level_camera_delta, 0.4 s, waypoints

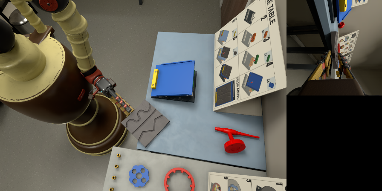R -173 781 287, 70 13 -70, 9 -99 -9, 26. Camera 793, -12 91 41, 99 13 0

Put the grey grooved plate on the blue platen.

R528507469489500489500
